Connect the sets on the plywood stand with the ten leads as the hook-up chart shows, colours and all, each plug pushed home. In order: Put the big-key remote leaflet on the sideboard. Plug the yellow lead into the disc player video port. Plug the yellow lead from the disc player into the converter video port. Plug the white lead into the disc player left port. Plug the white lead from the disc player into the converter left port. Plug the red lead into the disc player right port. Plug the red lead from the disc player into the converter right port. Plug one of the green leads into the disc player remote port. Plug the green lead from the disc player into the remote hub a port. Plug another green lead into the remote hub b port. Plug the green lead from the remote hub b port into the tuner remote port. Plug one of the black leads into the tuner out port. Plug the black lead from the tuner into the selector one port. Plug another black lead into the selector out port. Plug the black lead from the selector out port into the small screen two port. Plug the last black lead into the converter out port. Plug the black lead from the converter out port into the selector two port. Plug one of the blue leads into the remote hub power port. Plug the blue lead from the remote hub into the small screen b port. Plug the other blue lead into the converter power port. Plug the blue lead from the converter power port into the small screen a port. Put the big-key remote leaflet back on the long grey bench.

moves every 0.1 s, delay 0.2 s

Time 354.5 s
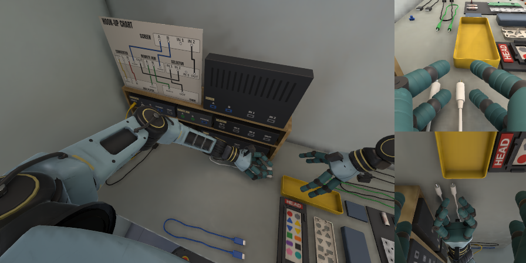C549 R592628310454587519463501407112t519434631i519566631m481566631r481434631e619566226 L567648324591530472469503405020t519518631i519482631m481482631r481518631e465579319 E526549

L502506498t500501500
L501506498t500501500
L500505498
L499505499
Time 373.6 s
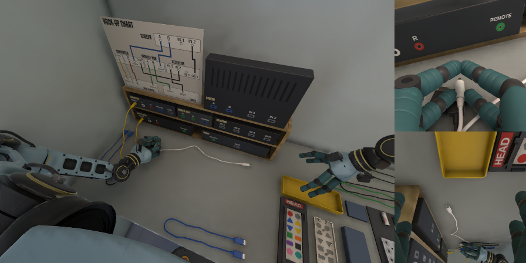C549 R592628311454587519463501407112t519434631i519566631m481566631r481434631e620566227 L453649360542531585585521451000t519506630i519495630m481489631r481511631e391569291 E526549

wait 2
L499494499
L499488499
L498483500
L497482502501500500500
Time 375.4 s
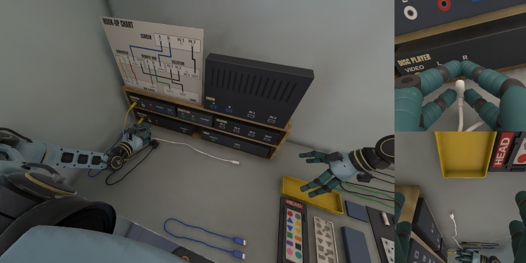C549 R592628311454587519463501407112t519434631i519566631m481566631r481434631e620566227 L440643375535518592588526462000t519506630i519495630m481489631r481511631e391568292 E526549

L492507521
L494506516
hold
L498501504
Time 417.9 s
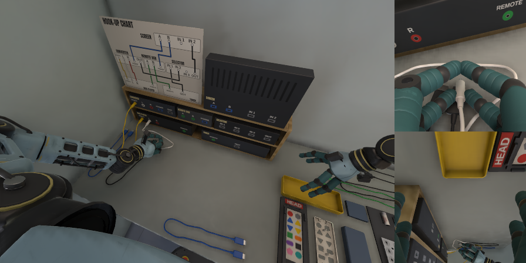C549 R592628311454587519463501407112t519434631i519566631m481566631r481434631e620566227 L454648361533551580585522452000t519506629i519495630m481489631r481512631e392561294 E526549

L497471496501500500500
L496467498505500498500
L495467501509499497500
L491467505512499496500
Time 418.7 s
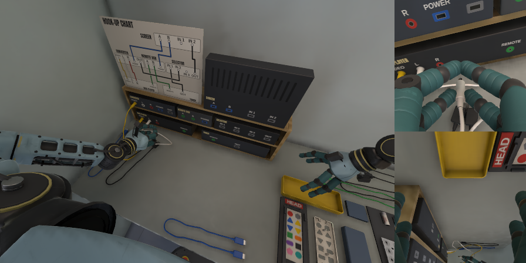C549 R592628311454587519463501407112t519434631i519566631m481566631r481434631e620566227 L450631363533539586586524456000t519506629i519495630m481489631r481512631e387555287 E526549

L477477517514499496500
L477482518514498496500
L476486519514498496500
L477490522510499497500
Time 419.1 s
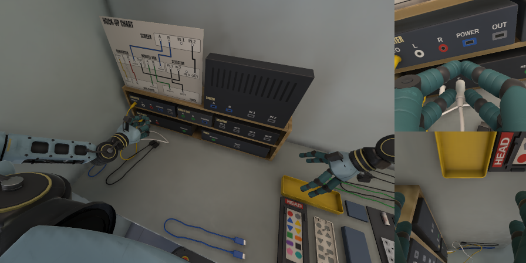C549 R592628311454587519463501407112t519434631i519566631m481566631r481434631e620566227 L444623368533524591588526461000t519506629i519495630m481489631r481512631e385552284 E526549

L478494526
L482496530
L487498532
L493499529
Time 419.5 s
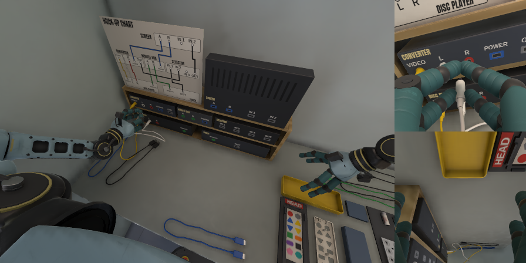C549 R592628311454587519463501407112t519434631i519566631m481566631r481434631e620566227 L436620376533514593590527464000t519506629i519495630m481489631r481512631e386553285 E526549

L498500523
L500500514
hold
hold
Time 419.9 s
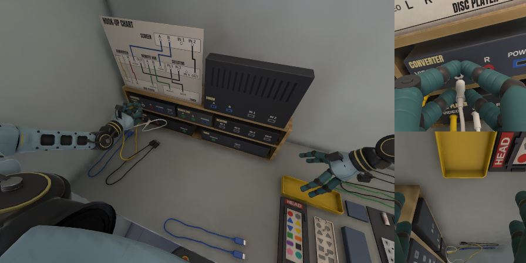C549 R592628311454587519463501407112t519434631i519566631m481566631r481434631e620566227 L434620385533513593590527465000t519506629i519495630m481489631r481512631e388555288 E526549

hold
hold
L500500500500499500500
hold
L499501501
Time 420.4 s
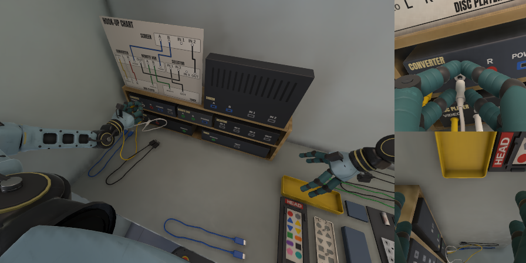C549 R592628311454587519463501407112t519434631i519566631m481566631r481434631e620566227 L434620386533513594590527465000t519506629i519495630m481489631r481512631e388556289 E526549

L499501501500499500500
hold
hold
L500499499
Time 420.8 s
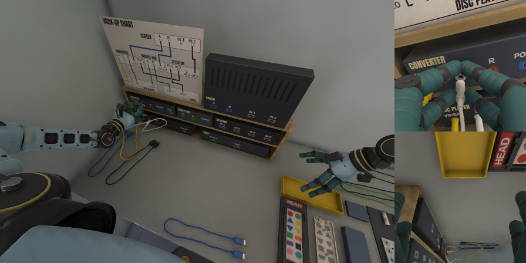C549 R592628311454587519463501407112t519434631i519566631m481566631r481434631e620566227 L434621387532514594590527466000t519506629i519495630m481489631r481512631e389556290 E526549

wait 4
L501498499
hold
hold
L501498500
L501498501
L501499501
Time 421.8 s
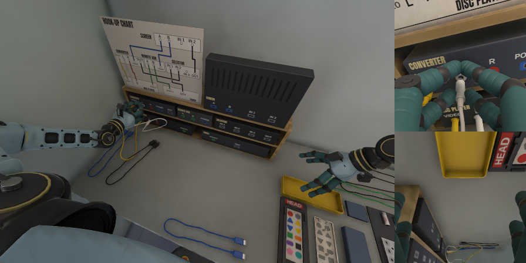C549 R592628311454587519463501407112t519434631i519566631m481566631r481434631e620566227 L434620387531514594590527466000t519506629i519495630m481489631r481512631e388556290 E526549

L501499501
hold
L502498501
L502498502
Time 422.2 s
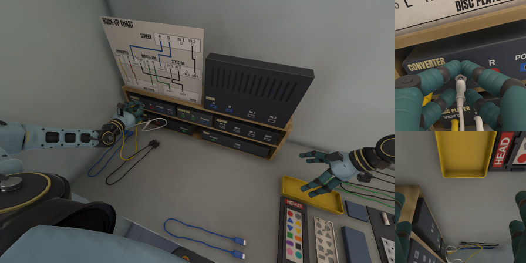C549 R592628311454587519463501407112t519434631i519566631m481566631r481434631e620566227 L434620388531514594590527466000t519506629i519495630m481489631r481512631e389557290 E526549

hold
L502499502
L500499499
hold
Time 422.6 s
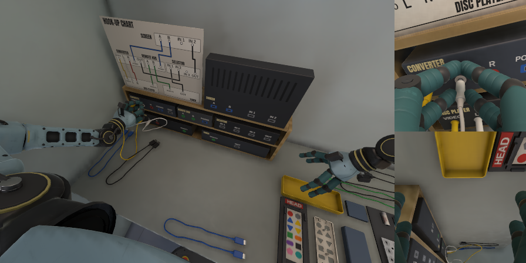C549 R592628311454587519463501407112t519434631i519566631m481566631r481434631e620566227 L435620388531514594590527466000t519506629i519495630m481489631r481512631e389557291 E526549

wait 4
Lt500490495i500516491m500522489r500478489
L500500499t500482490i500527482m500533479r500468480
Lt500478486i500532475m500538472r500462473
Li500532475m500538472
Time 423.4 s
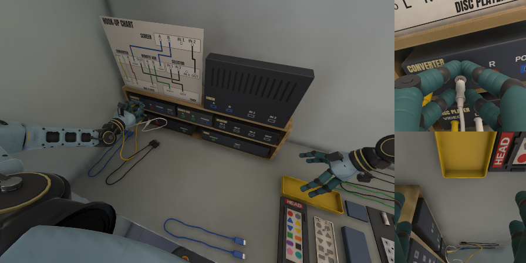C549 R592628311454587519463501407112t519434631i519566631m481566631r481434631e620566227 L434620388531514594590527466000t519506629i519495630m481489631r481512631e389557290 E526549

Li500532475r500462473
hold
hold
L500499500
L500499501
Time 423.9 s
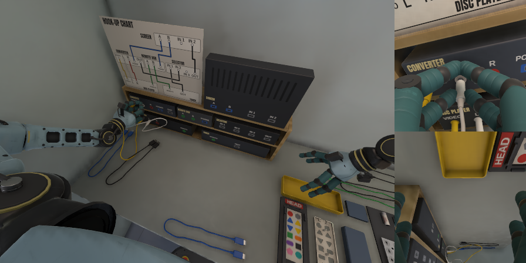C549 R592628311454587519463501407112t519434631i519566631m481566631r481434631e620566227 L434620388531514594590527466000t519505629i519495629m481490631r481511631e389557291 E526549

L501499503
L502499504
hold
L502500503
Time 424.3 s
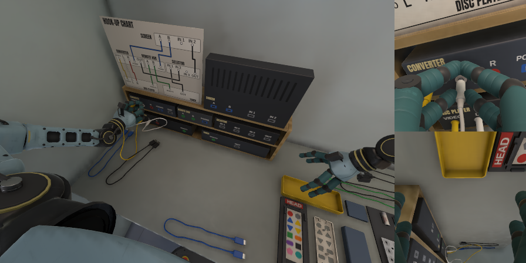C549 R592628311454587519463501407112t519434631i519566631m481566631r481434631e620566227 L434620389531514594590527466000t519505629i519495629m481490631r481511631e389557291 E526549

hold
L502499502
L503498502
L503498503
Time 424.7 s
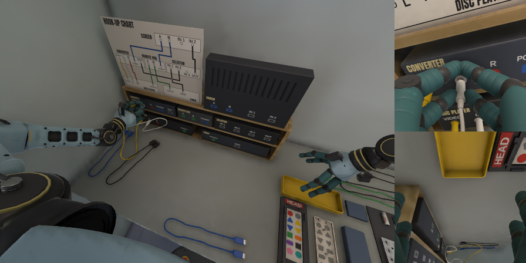C549 R592628311454587519463501407112t519434631i519566631m481566631r481434631e620566227 L435621389531514594590527466000t519505629i519495629m481490631r481511631e389557292 E526549

hold
L502498503
hold
L502499503
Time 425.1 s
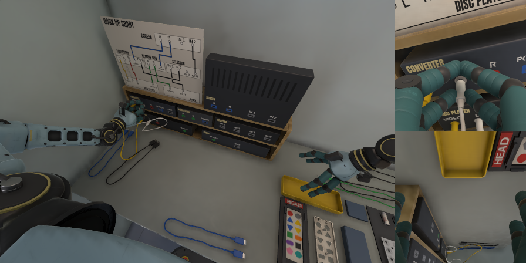C549 R592628311454587519463501407112t519434631i519566631m481566631r481434631e620567228 L435620390531514594590527466000t519505629i519495629m481490631r481511631e389557292 E526549

hold
hold
hold
L502499503
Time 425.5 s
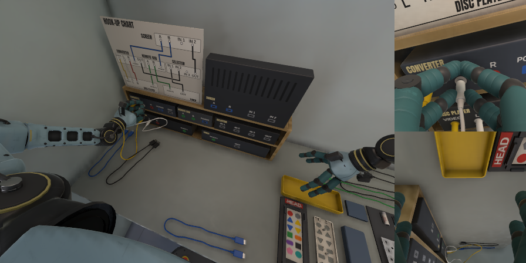C549 R592628311454587519463501407112t519434631i519566631m481566631r481434631e620567228 L435620390531514594590527466000t519505629i519495629m481490631r481511631e389557292 E526549

hold
L502498504
L502499504
hold
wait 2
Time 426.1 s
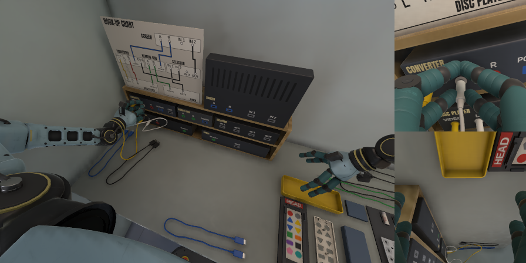C549 R592628311454587519463501407112t519434631i519566631m481566631r481434631e620567228 L435620390531514594590527466000t519505629i519495629m481490631r481511631e389557292 E526549

L503499504
hold
hold
L503498503
L503498504
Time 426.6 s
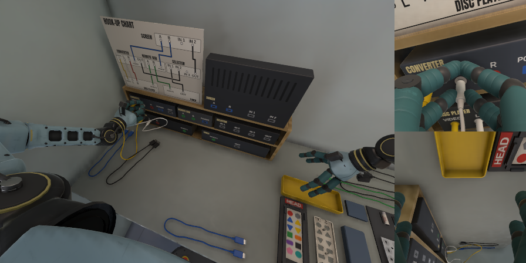C549 R593628311454587519463501407112t519434631i519566631m481566631r481434631e620567228 L435621390531514594590527466000t519505629i519495629m481490631r481511631e390557292 E526549

hold
hold
L502499504
hold
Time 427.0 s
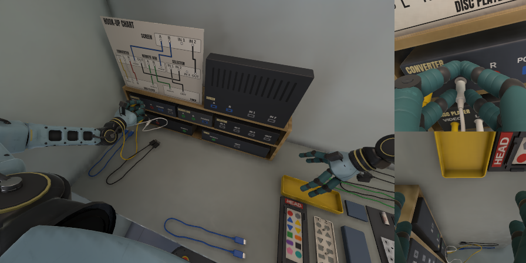C549 R593628311454587519463501407112t519434631i519566631m481566631r481434631e620567228 L435620390531514594590527466000t519505629i519495629m481490631r481511631e390557292 E526549

hold
hold
hold
L502499505
hold
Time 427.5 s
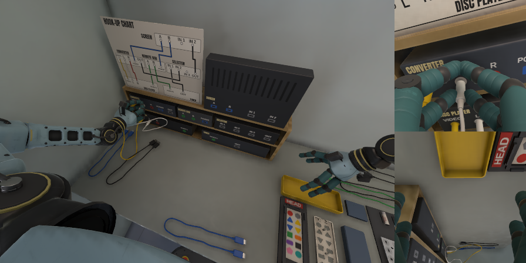C549 R593628311454587519463501407112t519434631i519566631m481566631r481434631e620567228 L435620390531514594590527466000t519505629i519495629m481490631r481511631e390557292 E526549

hold
L502499502
L502500502
L503500503
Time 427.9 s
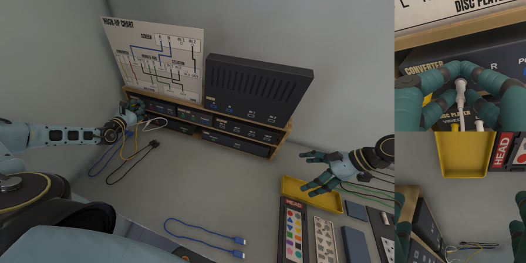C549 R592628311454587519463501407112t519434631i519566631m481566631r481434631e620567228 L435620390531514594590527466000t519505629i519495629m481490631r481511631e390558292 E526549

L503499503
hold
L503498503
L502498504
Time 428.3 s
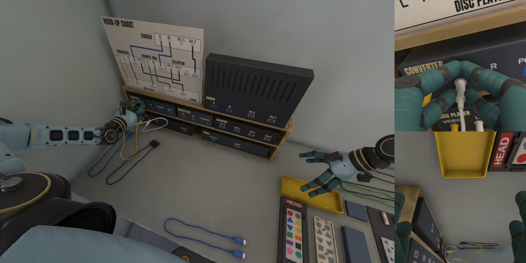C549 R592628311454587519463501407112t519434631i519566631m481566631r481434631e620567228 L435621391531514594590527466000t519505629i519495629m481490631r481511631e390558292 E526549

hold
hold
hold
hold
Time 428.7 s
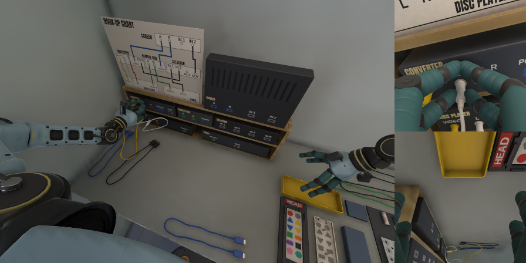C549 R593628311454587519463501407112t519434631i519566631m481566631r481434631e620567228 L435620391531514594590527466000t519505629i519495629m481490631r481511631e390558293 E526549

L501500500
hold
L501500499
L500500498
L500499497
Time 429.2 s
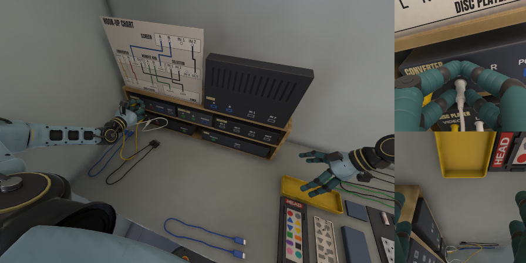C549 R592628311454587519463501407112t519434631i519566631m481566631r481434631e620567228 L435620391531514594590527466000t519505629i519495629m481490631r481511631e390558292 E526549

L500499496
L500499496
L500499496
hold
